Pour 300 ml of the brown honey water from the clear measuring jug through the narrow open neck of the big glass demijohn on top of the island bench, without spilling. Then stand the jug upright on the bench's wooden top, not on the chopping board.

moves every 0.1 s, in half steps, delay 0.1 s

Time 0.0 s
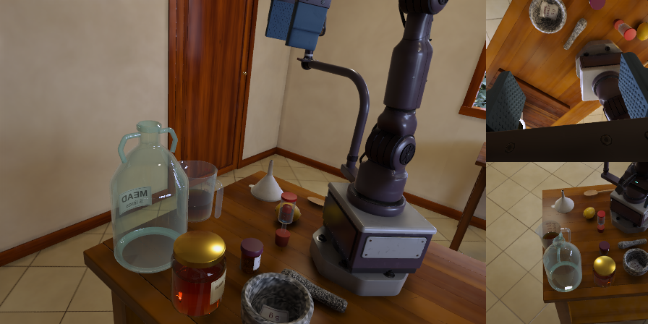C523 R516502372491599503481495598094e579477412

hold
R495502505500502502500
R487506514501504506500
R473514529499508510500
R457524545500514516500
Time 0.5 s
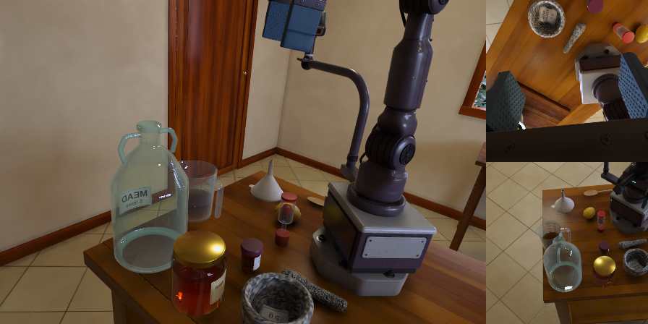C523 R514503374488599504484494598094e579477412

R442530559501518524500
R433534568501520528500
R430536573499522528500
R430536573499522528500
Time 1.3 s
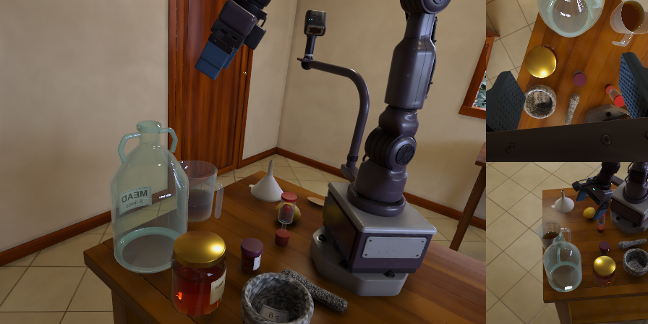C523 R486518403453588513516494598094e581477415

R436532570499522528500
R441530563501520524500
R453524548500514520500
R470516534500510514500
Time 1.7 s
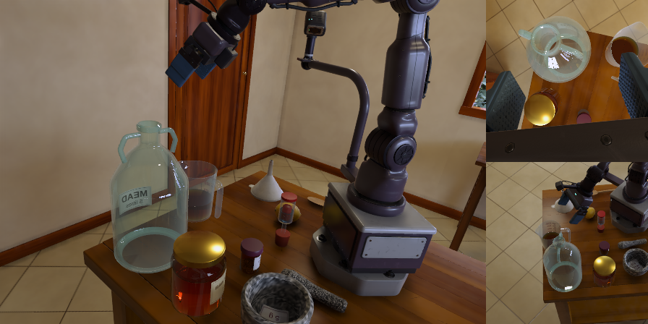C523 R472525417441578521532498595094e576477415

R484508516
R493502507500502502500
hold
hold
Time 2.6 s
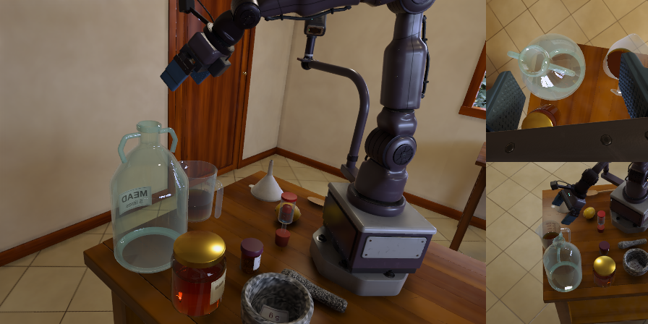C523 R470529424437574525537500593094e574478415

R528552569505516507500
R529564573505518507500
R526574569505518507500
R523578562505516507500
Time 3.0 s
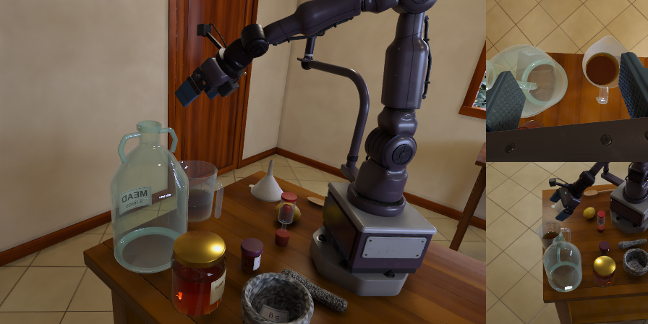C523 R476541439437569535548499588094e576477416

R520576548505514507500
R516570536503514508500
R514566531503514506500
R511568527503512506500
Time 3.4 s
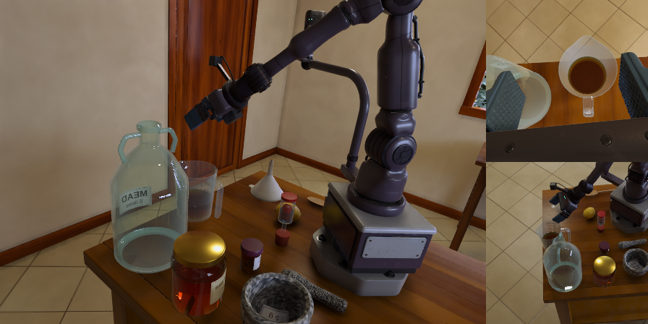C523 R480557449438565544557500582094e569478415

R509566523503510506500
R506552515502508504500
R503532510500506504500
R500516504e485506494
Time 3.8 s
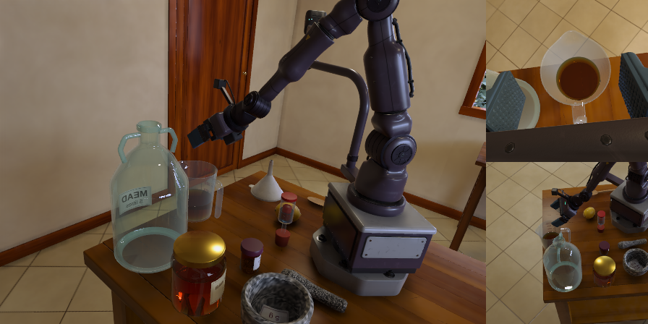C523 R482569453439562549563500578094e559482414

Re493502493
hold
hold
R504504498502500500497
R505512495502500502488
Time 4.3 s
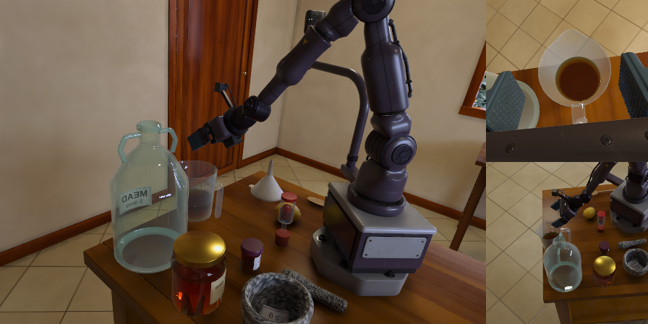C523 R482571454439562550563500577094e557483414

R511524489502500504500
R514536486505502505485
R520552480507502507500
R523564477507502509489
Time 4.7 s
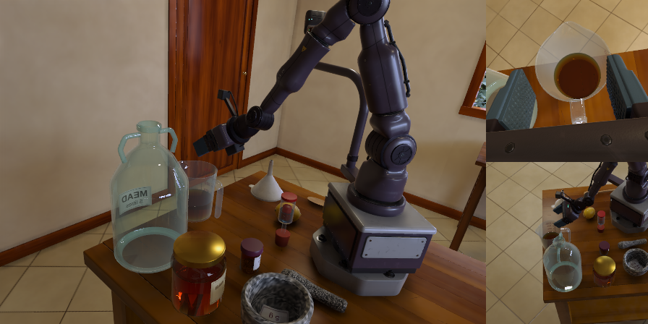C523 R484576452438559552564500577067e554484413

R522574479510502513500
R518582482512500517500
R511584489514500516500
R504576496512500515500
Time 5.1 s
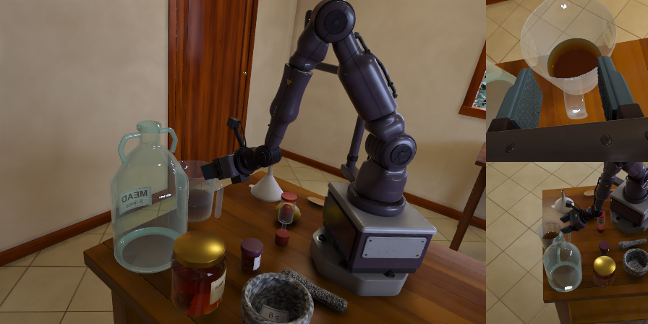C523 R489591447433549556565500576056e537495411

R500562500509500509500
R500548500507500505500
R498534500504500504500
R498520500
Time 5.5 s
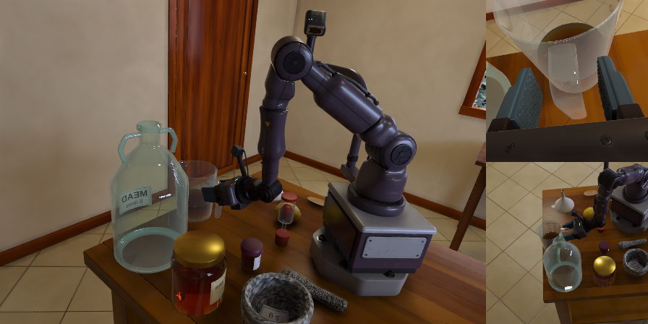C523 R489605447430539560565500576056e523512408

R500508500500500502500
hold
hold
hold
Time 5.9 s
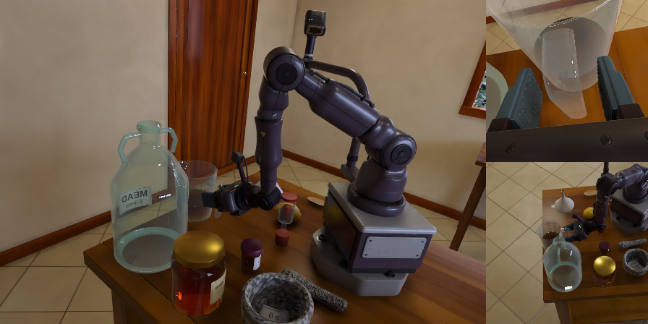C523 R489608447429537560565500576056e521515408

R500500502500500500460
R500500502500500500460
R500500500500500500460
R500500500500500500468
hold
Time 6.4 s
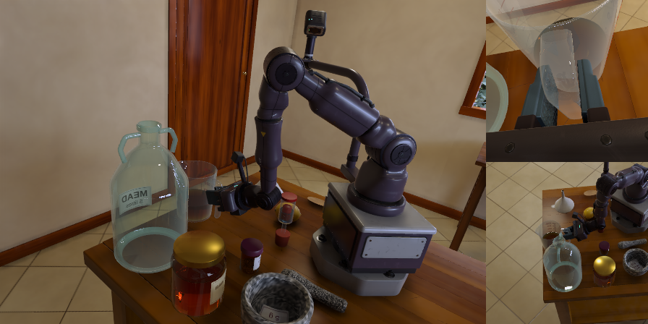C523 R489608447429537560565500576022e521515408

hold
hold
hold
R498498500498500498500
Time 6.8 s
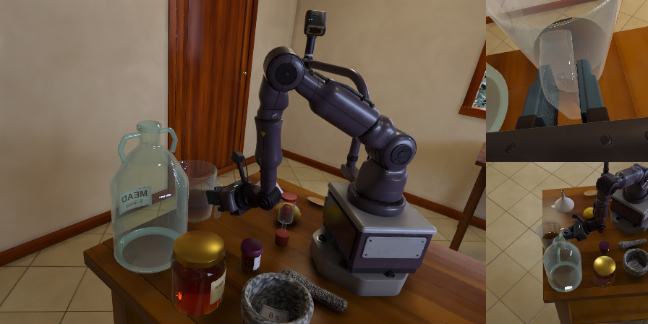C523 R489608447429537560565500576022e521515408

R496496502498500496500
R493492505493500493500
R489486509491500489500
R485482512486500484500
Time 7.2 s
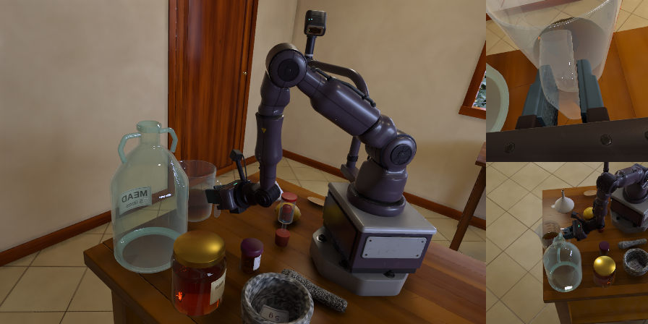C523 R489607448430540559565500576022e522513409

R484478516484498482500
R480476518482500480500
R476474521481500476500
R475472523481500476500
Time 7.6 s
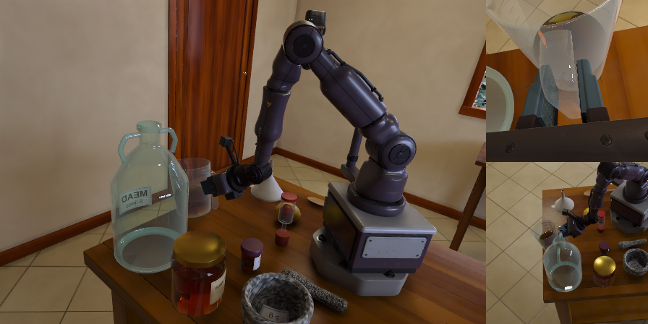C523 R485602451437557553565500576022e530502414

R475466523481500478500
R482438518486498482500
R489410513491496489500
R495400507493496495500
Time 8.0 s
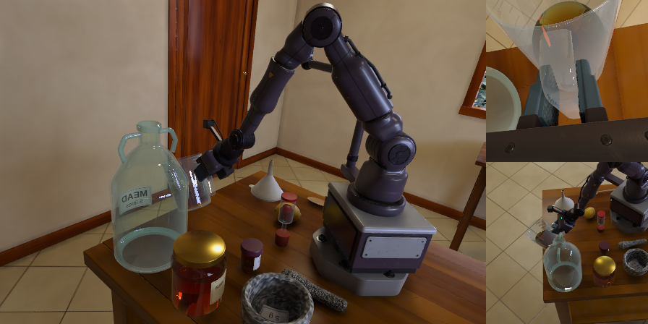C523 R480594455450576542564499577021e538493415

R498400504498496496500
R502398500500494498500e546482442
R506398499500494498500
R509400495498494498500
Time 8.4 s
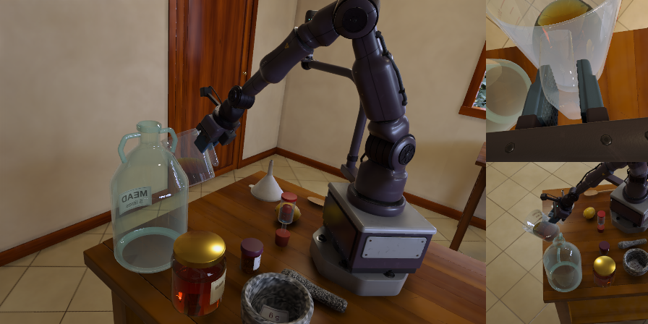C523 R480574456454581536561500579022e549488401

R513404486498492498500e546488464
R518408478500490498500e541496453
R518410468500488498500e543500455
R523416459500486498500e543504453
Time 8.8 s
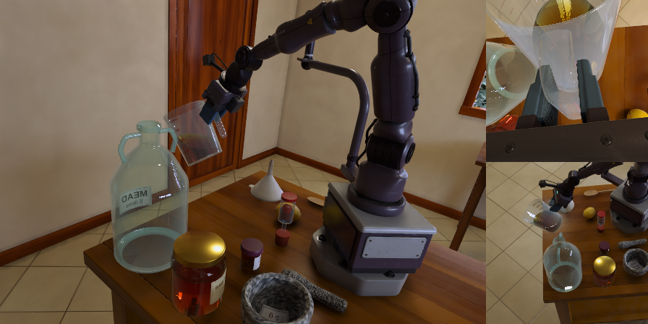C523 R484553453455584530556500583022e559485393

R526424451500484496500e521528423
R525436439500484496500e487566391
R518446431500484498500e468588385
R515456422502484498500e468596401
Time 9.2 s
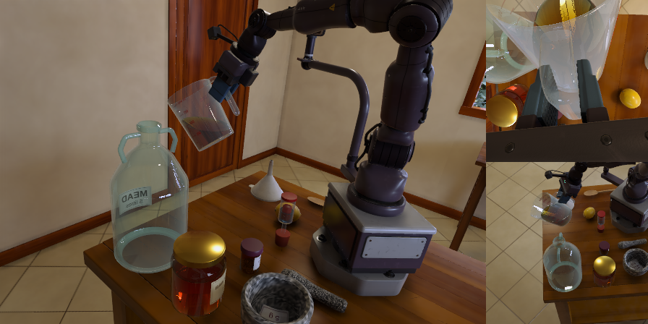C523 R490538442456587522546501589022e563491378

R515466418502486496500e474594418
R512474414502488496500e478588434
R510478414502488496500e484582448
R507484419500488496500e487574459
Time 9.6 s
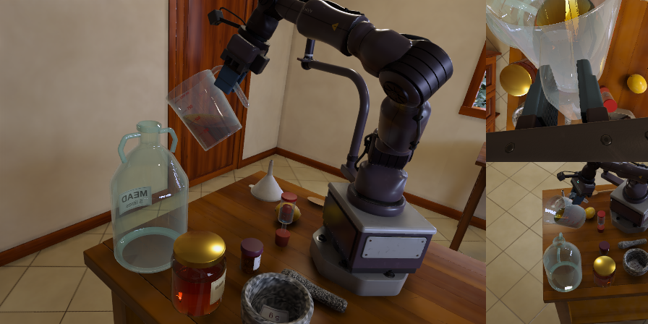C523 R493530424457589515535501594022e558510360

R505490425500490496500e490566469
R505494439502494498500e493554477
R502494451502496500500e496540482
R502494468500498500500e497526490
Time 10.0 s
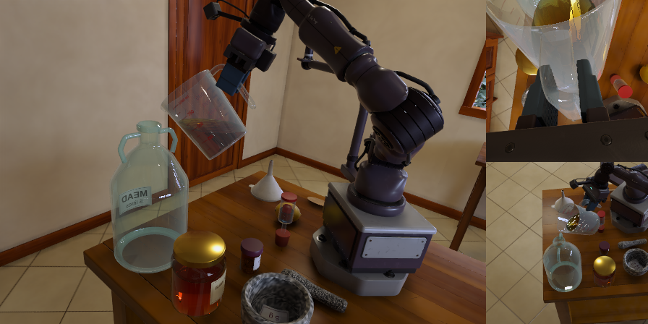C523 R495528408459591511526500597022e556523354

R502496482500498500500e499516494
R499498492
hold
R500496500
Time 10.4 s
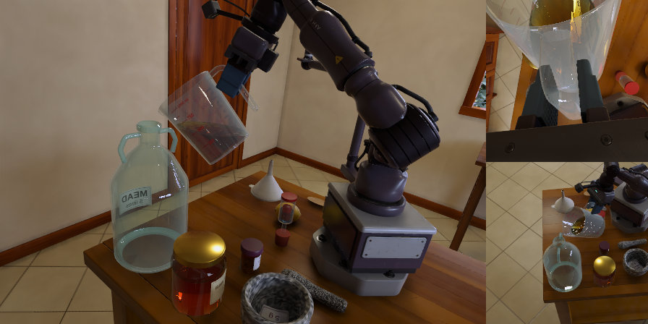C523 R495527402460591510524500597022e555527352

hold
hold
hold
hold
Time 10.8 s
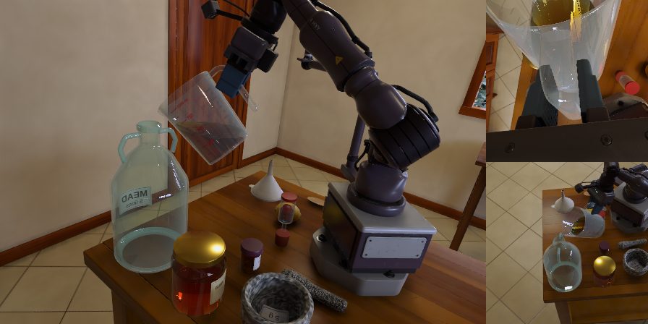C523 R495527402460591510524500597022e555527352

hold
hold
hold
hold
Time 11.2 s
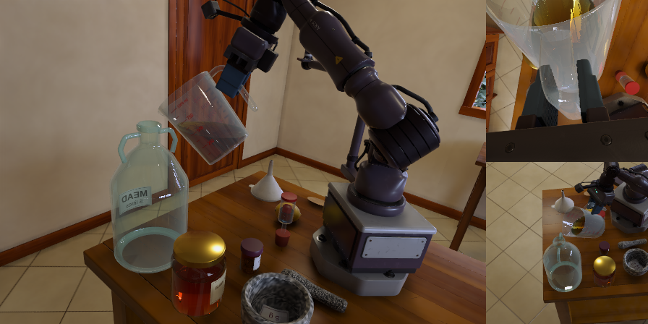C523 R495527402460591510524500597022e555527352

hold
hold
hold
hold
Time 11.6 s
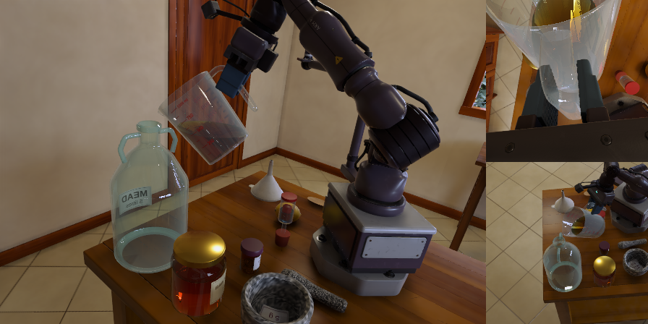C523 R495527402460591510524500597022e555527352

hold
hold
hold
R494494503500500500500
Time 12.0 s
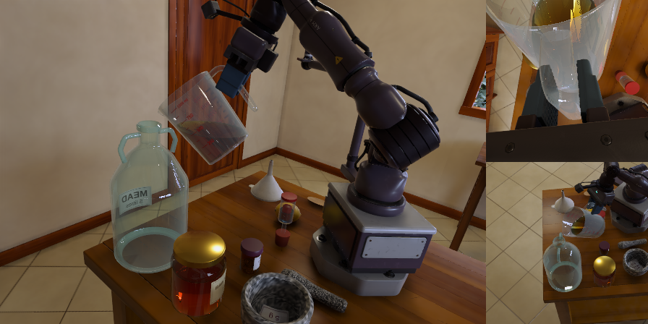C523 R495527402460591510524500597022e555527352

R486492504500500496500
R483490506499498490500
R481490508497498488500
R479490511497498488500
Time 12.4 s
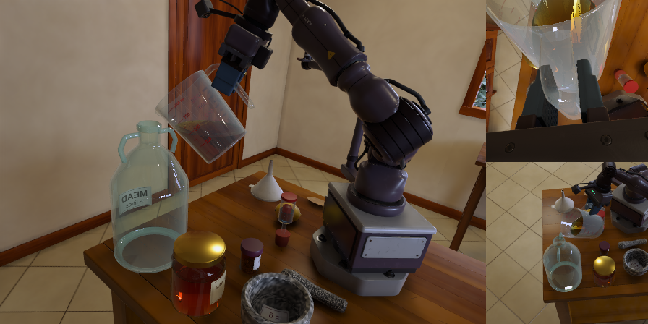C523 R492527403464593509524500597022e553525355

R481490508497496488500e483470526
R485490508499496490500e493468523
R489490505499498492500e498472518
R493492505497498494500e500476516
